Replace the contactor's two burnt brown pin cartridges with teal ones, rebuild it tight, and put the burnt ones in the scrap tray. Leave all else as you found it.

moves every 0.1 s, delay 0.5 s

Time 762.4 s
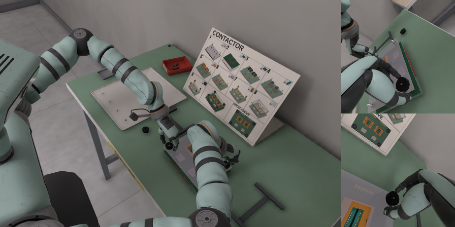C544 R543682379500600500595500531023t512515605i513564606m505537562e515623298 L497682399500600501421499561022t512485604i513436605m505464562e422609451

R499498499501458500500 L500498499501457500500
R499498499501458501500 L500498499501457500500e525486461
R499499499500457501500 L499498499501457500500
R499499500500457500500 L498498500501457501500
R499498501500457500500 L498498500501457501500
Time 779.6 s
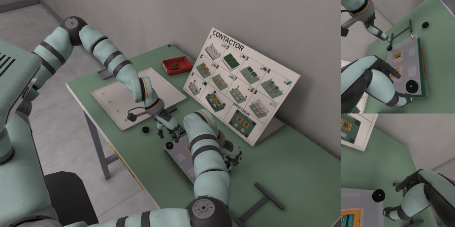C544 R542674374500600501600500494026t513513604i513566605m505536562e514617303 L496675401500600500407500536026t513487605i512434606m506463562e420601449

R495498488500484500500 L491500508500492500500e496497501
R494499488500484500500 L492500507500492500500
R494499488500484500500 L492499507501493500500
R494499488500484501500 L492500508500493501500
R494497489500483501500 L492500509500492501500
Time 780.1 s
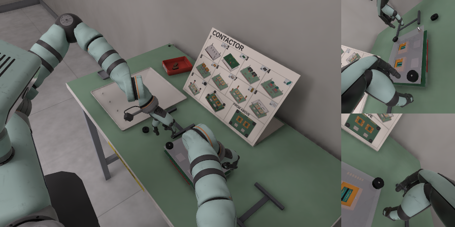C544 R539674368500600500597500526026t513513604i513566605m505537562e515619288 L493675406500600500402500522026t513487605i512434606m506463562e416599451

R495498488500483500500 L492500508500492500500
R495498488500484500500 L492499507500492500500
R494498488500484500500 L491499508500492500500
R494498488500484500500 L491500508501492500500
R494499490500484501500 L491500508501493500500
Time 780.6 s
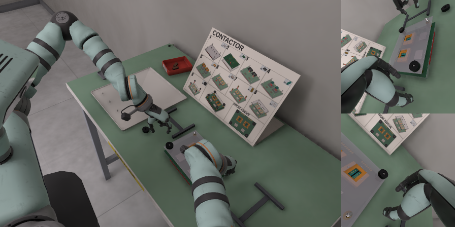C544 R537674361500600500584500555026t513513604i513566605m505537562e513620275 L489676410500600500400500507026t513487605i512434606m506463562e412598452

R493501491500483501500 L492499509500493500500
R493501491500483500500 L492500509500492500500
R493501491500484500500 L492500508500492500500
R492501492500484500500 L492499507500492500500
R492501491500483500500 L492499507500492500500
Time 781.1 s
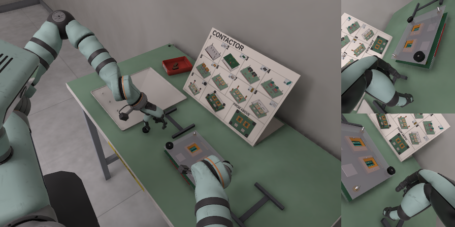C544 R534674354500600500560500580026t513513604i513566605m505537562e509621263 L484676415500600501400500490026t513487605i512434606m506463562e408598454

R492501491500483500500 L492500508500492500500
R492502491500484500500 L492500508500493500500
R492501492500484501500 L492500508500493500500
R492502492499483501500 L492501508500492500500
R492502491500483500500 L493505507500492500500
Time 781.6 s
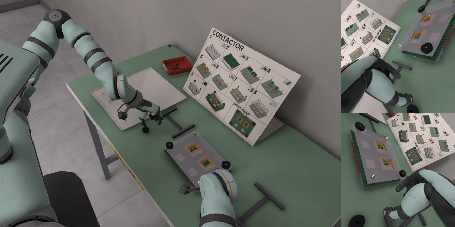C544 R530675350500600500531500595026t513513604i513566605m505537562e506621256 L480676420500600500403500475026t513487605i512434606m506463562e405598456

R492502491500483500500 L494510506501493501500
R492503492500484500500 L495512505501493501500e507504499
R493505492500485500500 L495512505500493500500e507505499
R495511493499487500500 L495511505500494500500e505506501
R497516495499491500500 L495509504500495500500
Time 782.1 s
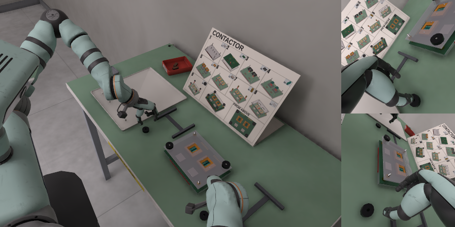C544 R527676346499600500503500600026t513513604i513566605m505537562e505623254 L477678424500600500407500462026t513487605i512434606m506463562e403598457

R497517497500494500500 L495508503500496500500
R498512499500496500500 L497504502500497500500
R499506499
L499500500
hold
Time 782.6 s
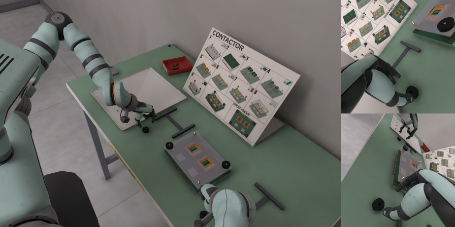C544 R524681341500600500476500597026t513513604i513566605m505537562e504625252 L475684427499600500413499451026t513487605i512434606m506463562e405600457

hold
hold
hold
R499498501
hold
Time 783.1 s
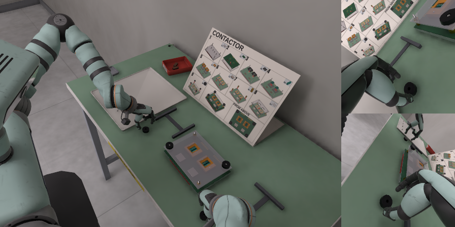C544 R524686341499600500471500596026t513513604i513566605m505537562e505629253 L474687428499600500415499448026t513487605i512434606m506463562e406602457

hold
R500500500t500502500i500498500 L498499500500497499500t500498500i501502500
R500501500500499500500t500505500i500495500 L498500500500493499500
R499502500t500501500i500499500 L499502500500489500500
R499503500500499500500 L499502500500486500500
R499504500500498500500 L498503499500485500500
R499504500 L498503500500485500500
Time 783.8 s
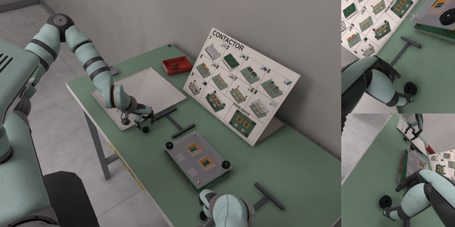C544 R524686341500600499471500596026t513513604i513566605m505536562e505629253 L474687428499600500415499447026t513487605i512434606m506463562e406602457

R499504499500499499500 L498503500500485500500
R499504499 L498503500500486500500e516497489
R499503500500499500500 L498503499501491500500e513498491
R499503500e502501503 L499504500501496500500
R499503500 L499504500
